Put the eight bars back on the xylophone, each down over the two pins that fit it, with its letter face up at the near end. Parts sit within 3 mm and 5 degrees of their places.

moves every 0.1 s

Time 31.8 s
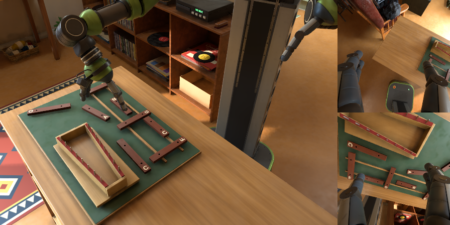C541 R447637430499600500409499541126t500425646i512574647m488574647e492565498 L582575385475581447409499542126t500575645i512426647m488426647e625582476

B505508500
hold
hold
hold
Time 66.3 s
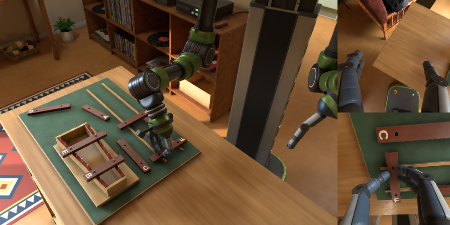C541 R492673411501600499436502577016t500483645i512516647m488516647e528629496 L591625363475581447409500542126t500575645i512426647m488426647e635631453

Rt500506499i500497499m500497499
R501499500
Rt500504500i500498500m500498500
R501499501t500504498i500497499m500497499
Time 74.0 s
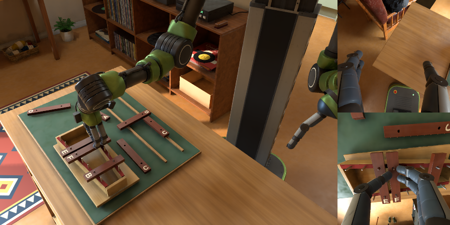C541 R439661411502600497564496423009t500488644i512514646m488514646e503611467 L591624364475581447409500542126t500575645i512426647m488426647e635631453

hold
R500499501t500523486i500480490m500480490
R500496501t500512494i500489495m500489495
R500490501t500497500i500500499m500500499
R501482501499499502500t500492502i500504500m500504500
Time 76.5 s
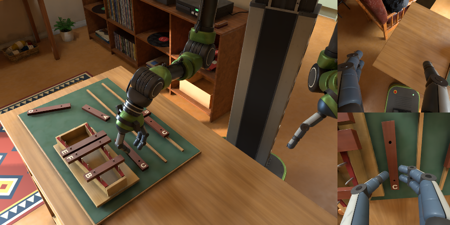C541 R468669411499600498579502562021t500480646i512519647m488519647e528629495 L591624364475581447409500542126t500575645i512426647m488426647e635631453

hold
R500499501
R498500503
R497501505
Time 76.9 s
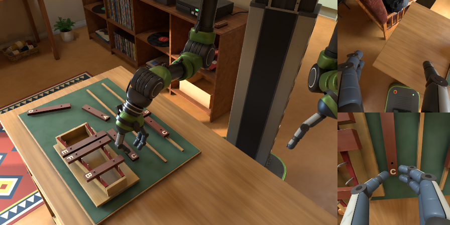C541 R468669411499600498579502562021t500480646i512519647m488519647e528629495 L591625363475581447409500542126t500575645i512426647m488426647e635631453

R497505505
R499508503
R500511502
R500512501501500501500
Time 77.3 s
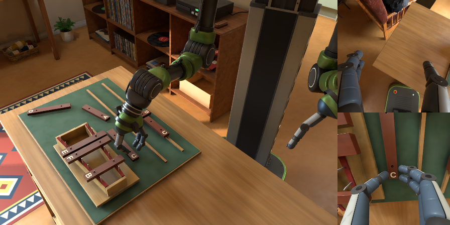C541 R467672412499600498579502562021t500480646i512519647m488519647e529629495 L591625363475581447409500542126t500575645i512426647m488426647e635631453

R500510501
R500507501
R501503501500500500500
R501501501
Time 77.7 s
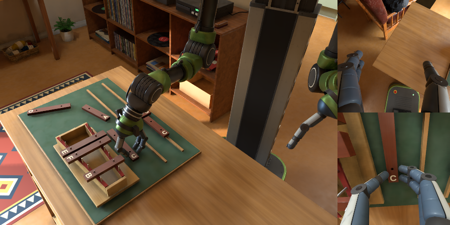C541 R467675412498600499579502562021t500480646i512519647m488519647e529629496 L591625363475581447409500542126t500575645i512426647m488426647e635631453

hold
hold
R500498501
R500496501
R500489501
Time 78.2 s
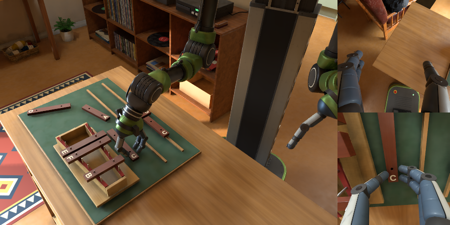C541 R467674412498600499579502562022t500480646i512519647m488519647e529629496 L591625363475581447409500542126t500575645i512426647m488426647e635631453

R500482501499500500500
R499474504497500502500
R496471507496500503500
R491478513
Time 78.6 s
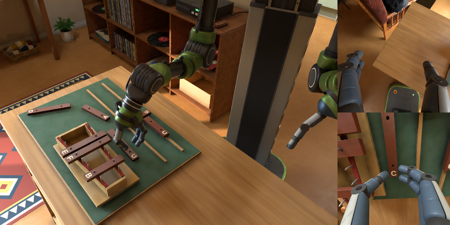C541 R467666414496600496578505562022t500480646i512519647m488519647e529629496 L591625363475581447409500542126t500575645i512426647m488426647e635631453

R487489516499500501500
R487504514502500499500
R490514510503500497500
R494515506503500498500
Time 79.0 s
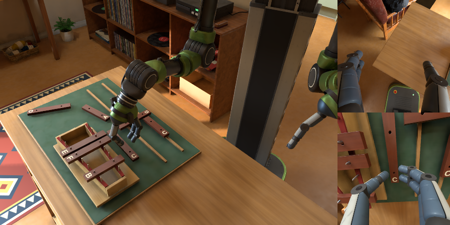C541 R463667418498600498579503562022t500480646i512519647m488519647e529629498 L591625364475581447409500542126t500575645i512426647m488426647e635631453

R498510503
hold
hold
hold
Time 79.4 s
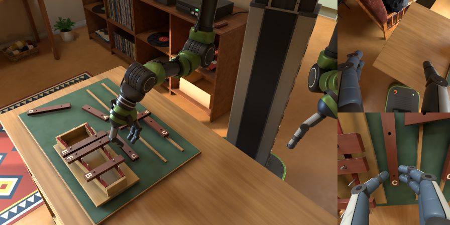C541 R462669418498600499579502562022t500480646i512519647m488519647e528629498 L591624364475581447409500542126t500575645i512426647m488426647e635631453

hold
R500500500
R500502500
R500504500500500499500
R501506501
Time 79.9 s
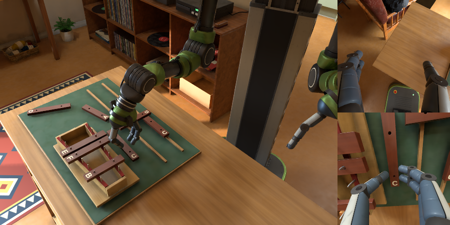C541 R462670418499600499579502562022t500480646i512519647m488519647e528629497 L591625363475581447409500542126t500575645i512426647m488426647e635631453

R501506501
R501507501
R500507501
R500507501
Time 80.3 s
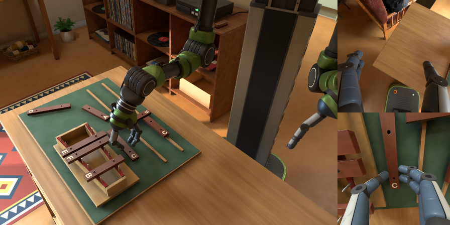C541 R462673418499600499579501562022t500480646i512519647m488519647e528629498 L591625363475581447409500542126t500575645i512426647m488426647e635631453

R500506500
R501505500
R501504501
hold
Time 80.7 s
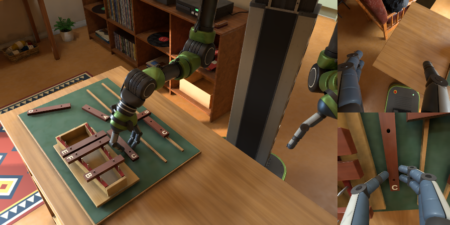C541 R462675418499600499579501562022t500480646i512519647m488519647e529629498 L591625363475581447409500542126t500575645i512426647m488426647e635631453

R500500501
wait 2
Rt500501500i500494500m500494500
hold
Ri500494500m500494500
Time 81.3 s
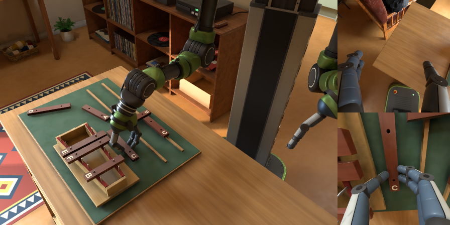C541 R462675418499600499579501562018t500481646i512515647m488515647e529629498 L591625363475581447409500542126t500575645i512426647m488426647e635631453

Rt500506498i500496498m500496498
Rt500507497
Rt500507498i500496498m500496498
Rt500505499i500496499
R501499501t500505499m500496499
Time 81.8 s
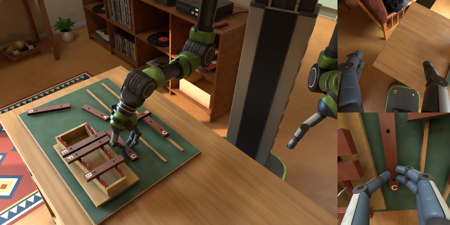C541 R462674418499600499579502562009t500486645i512512646m488512646e529629498 L591625363475581447409500542126t500575645i512426647m488426647e635631453

R501499501t500505498i500496499
Rt500506498i500495499m500495499
Rt500507497i500495498m500495498
Rt500508497i500494498m500494498
R500499501t500509496i500493497
Rt500510496m500493497
hold
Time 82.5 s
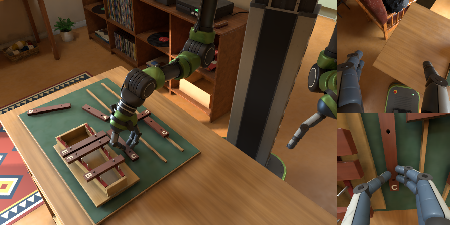C541 R462674418499600499579501562009t500486644i512512646m488512646e529629498 L591625363475581447409500542126t500575645i512426647m488426647e635631453

Rt500511495i500491496m500491496
hold
R501497500t500513494i500490496m500490496
R501496500
R501494500t500514493i500489495m500489495
R500492501
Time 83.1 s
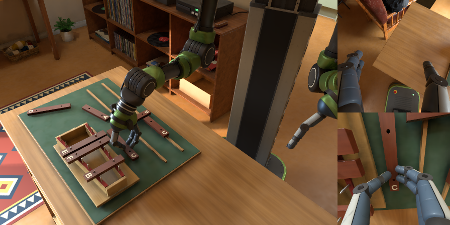C541 R462673418499600499579501562009t500486644i512512646m488512646e529629498 L591625363475581447409500542126t500575645i512426647m488426647e635631453

R500489501t500516493i500487495m500487495
R500485501499501501500
R499474502493504503500t500517492i500486494m500486494
R498464504486508505500
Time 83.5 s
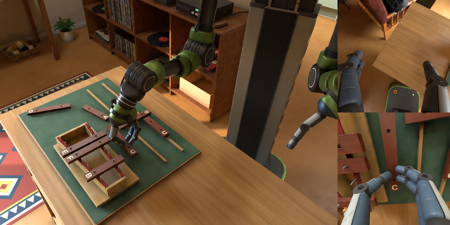C541 R462667418497600495580506560009t500487644i512512647m488512646e529630498 L591625363475581447409500542126t500575645i512426647m488426647e635631453

R493457506477515508500t500518491i500484493m500484493
R487455506471522510500
R479458505470530510500t500520490i500483492m500483492
R471463503472535507500
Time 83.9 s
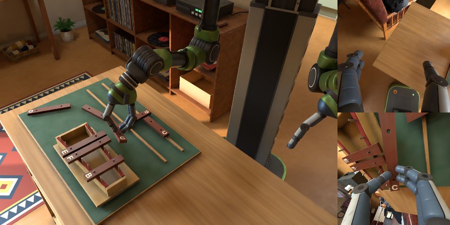C541 R457653419481593468590529531009t500487644i512512647m488512646e535631506 L591624364475581447409500542126t500575645i512426647m488426647e635631453

R461471501477539503500t500521489i500482491m500482491
R453480498483542498500
R446490497491544493500t500523488i500481491m500481491
R443497496498545488500
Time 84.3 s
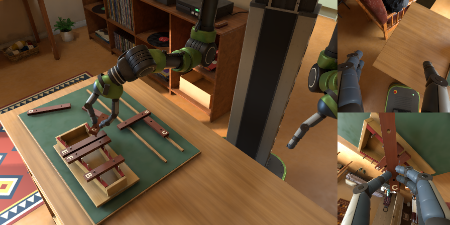C541 R441647419467587464594528480009t500487644i512512647m488513646e530630501 L591625363475581447409500542126t500575645i512426647m488426647e635631453

R442503497505543483500t500524487i500480490m500480490
R443506498509541479500
R447509500512538476500t500525486i500478489m500478489
R452510502513534474500
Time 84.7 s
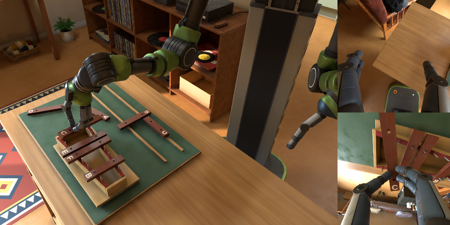C541 R422651418478597487580510440009t500487644i512512646m488512646e509619479 L591625363475581447409500542126t500575645i512426647m488426647e635631453

R461511504511527475500t500527484i500477488m500477488
R471511506507521477500
R483509506504513483500
R492505505
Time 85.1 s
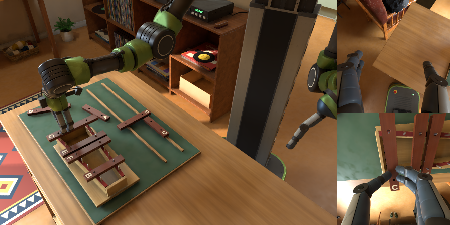C541 R412655420501600497565497424009t500487644i512513647m488513646e489601467 L591625363475581447409500542126t500575645i512426647m488426647e635631454

R499502503
R501500502500501499500
hold
hold
hold
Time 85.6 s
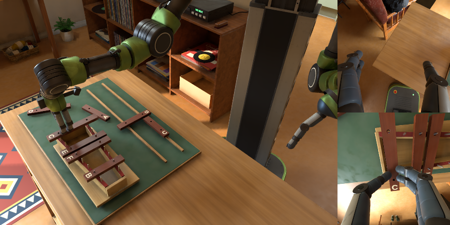C541 R412655421503600497564496423009t500487644i512513647m488513646e487599466 L591625364475581447409500542126t500575645i512426647m488426647e635631454

R501500500
hold
R501501500
R501503501
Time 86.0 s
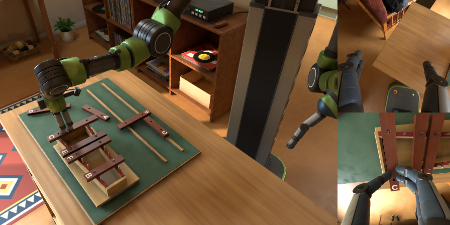C541 R412656420503600497564496423009t500487644i512513647m488513646e487599466 L591624364475581447409500542126t500575645i512426647m488426647e635631454

R501505501
R501506501
R501506501
R501506501
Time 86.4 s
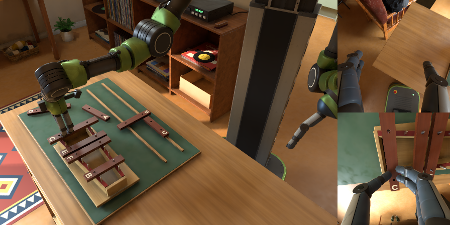C541 R412658420503600497564496423009t500487644i512513647m488513646e487599466 L591624364475581447409500542126t500575645i512426647m488426647e635631454

R501505501
R501505501
R501505500
R501506500
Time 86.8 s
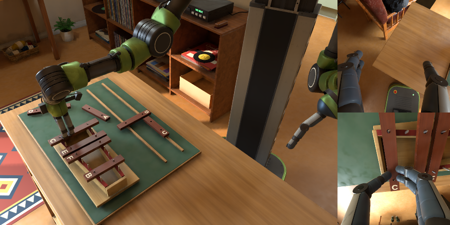C541 R412660420503600497564496423009t500487644i512513647m488513646e487598466 L591624364475581447409500542126t500575645i512426647m488426647e635631454

R501505500
R501503501
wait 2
R501499501t500526486i500478489m500478489
R501496501t500516492i500487493m500487493
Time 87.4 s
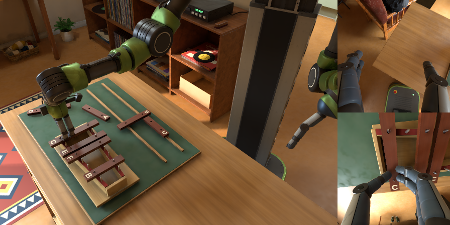C541 R412661420503600497564496423009t500487644i512513646m488513646e486598466 L591625364475581447409500542126t500575645i512426647m488426647e635631454

R501489501t500501499i500499498m500499498
R500482503499501502500t500494502i500506500m500506500
R492478512495505509500t500493502i500507501m500507501
R483479524491509518500t500493502
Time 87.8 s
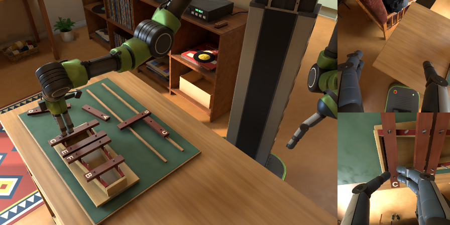C541 R411657421500600496562497422016t500483645i512516646m488516646e488600467 L591625363475581447409500542126t500575645i512426647m488426647e635631454

R472488540487514524500t500497501i500503501m500503501
R464498550486518526500
R460509558489520521500
R459517559492520514500m500499500
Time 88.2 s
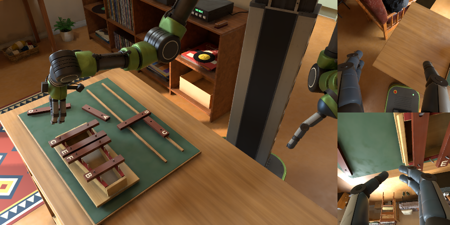C541 R400655436471595485547500412022t500480646i512519647m488519647e494612479 L591624364475581447409500542126t500575645i512426647m488426647e635631453

R462521561498518505500i500499500
R466524562503516496500
R471522564508512485500
R477520565510509478500
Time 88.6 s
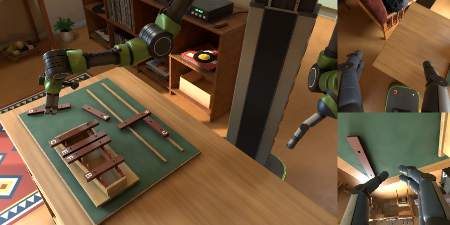C541 R388663456470595492530501405022t500480646i512518647m488518647e486609485 L591625363475581447409500542126t500575645i512426647m488426647e635631453

R486517559510505475500
R493514548508501476500
R499509531505499483500
R501504516
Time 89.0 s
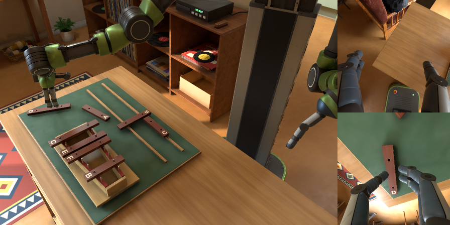C541 R385669474497600501527502404021t500480646i512518647m488518647e470594486 L591624364475581447409500542126t500575645i512426647m488426647e635631453

hold
hold
hold
hold
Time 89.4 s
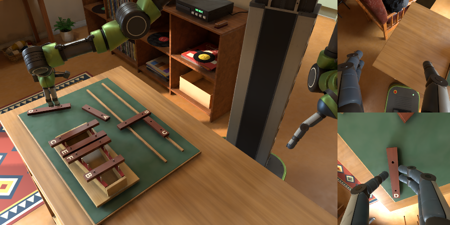C541 R385670475499600502527502404021t500480646i512518647m488518647e469592487 L591624364475581447409500542126t500575645i512426647m488426647e635631453

hold
hold
R503498500
hold
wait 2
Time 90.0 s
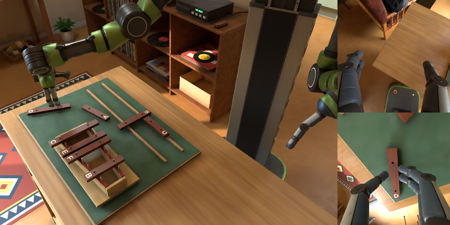C541 R385670475499600502528502404021t500480646i512518647m488518647e469593487 L591624364475581447409500542126t500575645i512426647m488426647e635631453

hold
R502503500
R502507500
R501511500
R501512501
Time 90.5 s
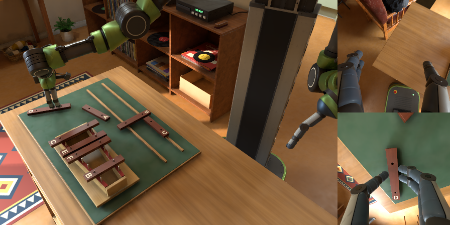C541 R385672475499600502528502404021t500480646i512518647m488518647e468592486 L591624364475581447409500542126t500575645i512426647m488426647e635631453

R502509501
R502506501
hold
hold
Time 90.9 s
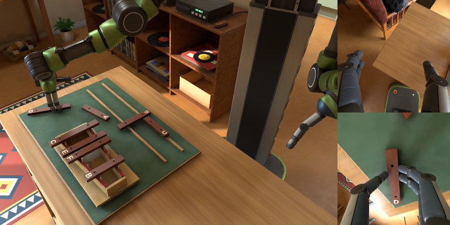C541 R385675475499600502527502404021t500480646i512518647m488518647e467589486 L591624364475581447409500542126t500575645i512426647m488426647e635631453

hold
hold
Rt500505500i500495500m500495500
Rt500506500i500494500
Rt500501500i500494500m500494500
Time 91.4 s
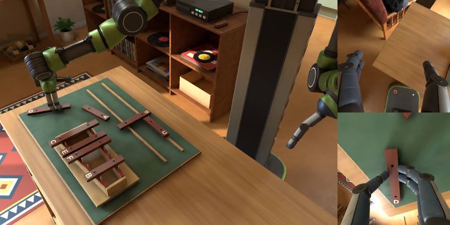C541 R385675475499600502527502404017t500482646i512516648m488516647e466589486 L591624364475581447409500542126t500575645i512426647m488426647e635631453

Rt500507497i500495498m500495498
hold
Rt500508498i500494498m500495498
R502499501t500505499
Rt500506498m500496499
R502499501t500507497i500495498
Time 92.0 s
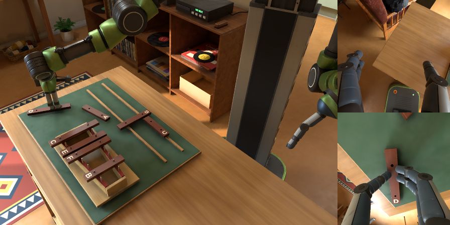C541 R385674475499600502527502404009t500486645i512512646m488512646e466589485 L591624364475581447409500542126t500575645i512426647m488426647e635631453

Ri500494498m500495498
R502498501
Rt500509496i500493497m500493497
hold
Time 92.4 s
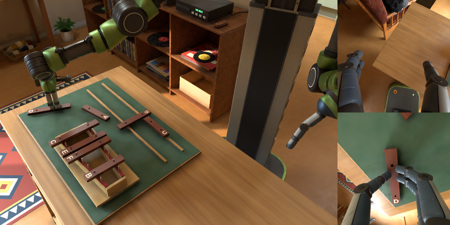C541 R385674475500600502527502404009t500487645i512512646m488512646e467589486 L591624364475581447409500542126t500575645i512426647m488426647e635631453

Rt500511496i500492497m500492497
hold
Rt500512495i500490496m500491496
hold
Rt500514494i500489496m500489496
R502496500
R502494500t500515493i500488495m500488495
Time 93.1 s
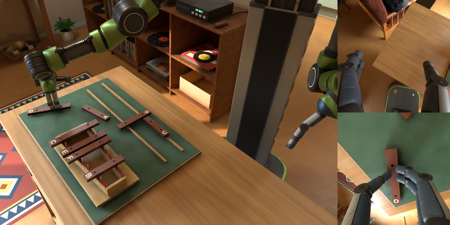C541 R385674475499600502527502404009t500487645i512513647m488513646e467590486 L591624364475581447409500542126t500575645i512426647m488426647e635631453

R502492501
R501489501t500517492i500486494m500487494
R501486501
R502480497499500503500t500518491i500485493m500485493
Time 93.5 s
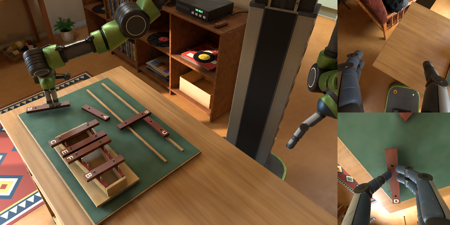C541 R385671475499600502527502404009t500487645i512513647m488513646e468592486 L591624364475581447409500542126t500575645i512426647m488426647e635631453

R506474490497500508500
R511469483496499514500t500520490i500484493m500484493
R519465473494498520500
R527463463492496524500t500521489i500482492m500483492
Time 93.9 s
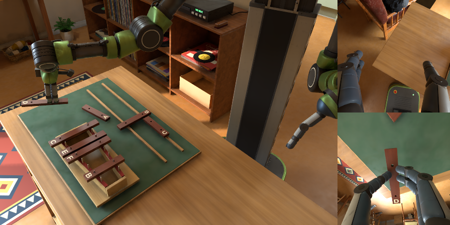C541 R388661468483598497528502404009t500487645i512513647m488513646e480605488 L591624364475581447409500542126t500575645i512426647m488426647e635631453

R534464456491494525500
R540466451490492522500t500523488i500481491m500481491
R545471449492489516500
R549476448494487510500t500524487i500480491m500480491
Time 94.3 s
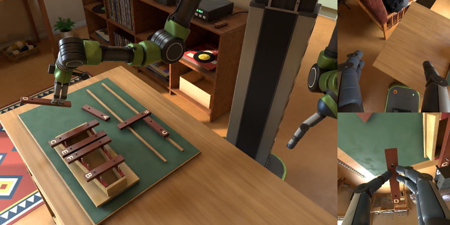C541 R400650451461591485537501407009t500487645i512513647m488513646e498618488 L591624364475581447409500542126t500575645i512426647m488426647e635631453

R551483449498486501500
R553489450502485493500t500525486i500479490m500479490
R553498452508484484500t500526485i500478489m500478489
R552507453513483476500
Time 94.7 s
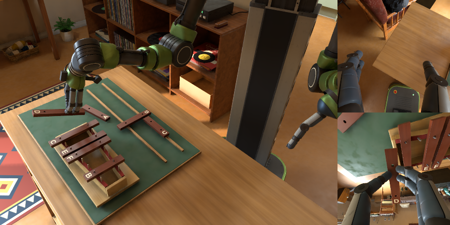C541 R417647434472594483553500415009t500487645i512513647m488513647e505620484 L591624364475581447409500542126t500575645i512426647m488426647e635631453

R545515460515485473500t500527484i500477488m500477488
R535521468515488474500
R523519480511493481500t500528483i500476488m500476488
R513512491507496490500
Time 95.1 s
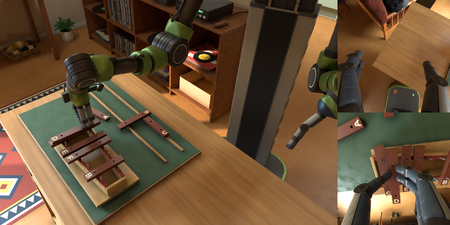C541 R429654424500600496563497422009t500487644i512513647m488513647e500613474 L591625363475581447409500542126t500575645i512426647m488426647e635631453

hold
hold
hold
hold
hold
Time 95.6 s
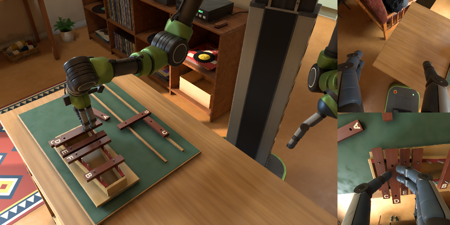C541 R430655424502600497564497423009t500488644i512513647m488513647e500612472 L591625364475581447409500542126t500575645i512426647m488426647e635631454

hold
hold
R500499501
R500500501
hold
hold
R500499501
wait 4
R500501501500501499500
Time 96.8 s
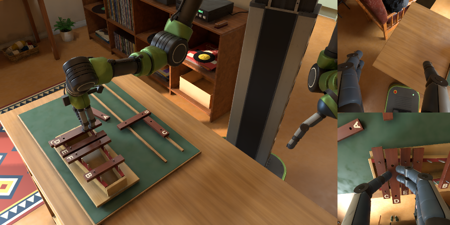C541 R429655424502600497564497423009t500488644i512513647m488513647e500612472 L591625364475581447409500542126t500575645i512426647m488426647e635631453

R500503502
R500505502
R501505501
R501506501
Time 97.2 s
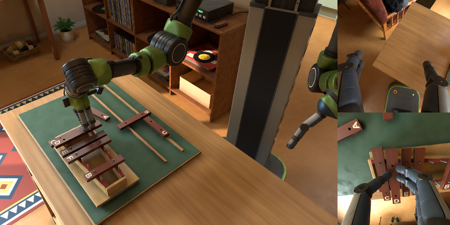C541 R429657424503600498563496422009t500488644i512513647m488513647e499612472 L591625363475581447409500542126t500575645i512426647m488426647e635631453

R501506500
R501506501
R501506501
R501506501
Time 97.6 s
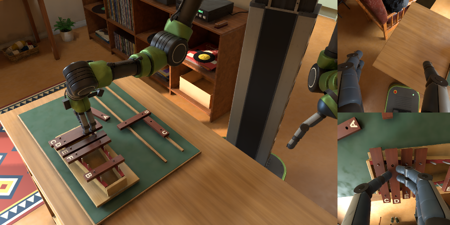C541 R429659424503600497563496422009t500488644i512513647m488513647e500612473 L591625363475581447409500542126t500575645i512426647m488426647e635631453

R501506501
R501505501
R500503501
hold
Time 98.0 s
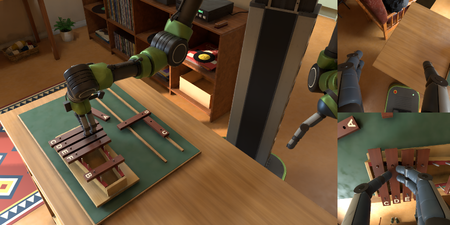C541 R429661424503600497563496422009t500488644i512513647m488513647e500612473 L591625363475581447409500542126t500575645i512426647m488426647e635631453

hold
R500498501i500475487
R501496501t500524487i500479490m500479490
R501489501t500510495i500491495m500491495
R502482502499500501500t500496500i500502499m500502499
